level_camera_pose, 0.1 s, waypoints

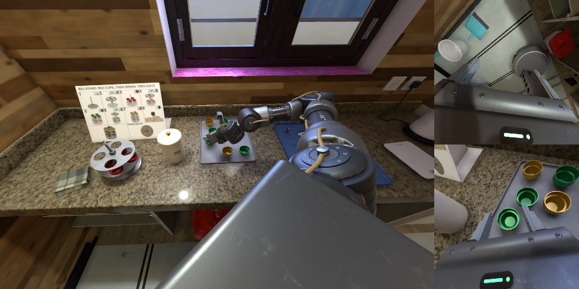R -36 526 559, -47 65 60, 79 0 61, 64. L -531 360 -183, 0 100 0, 73 0 68, 110. Base. Head -43 47. Camera 601, 0 73 68, 100 0 0
R491632390453565560579500561064 L367590204500600500573500568110 B500500500 E500500

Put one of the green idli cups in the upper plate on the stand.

R491633390 E505501
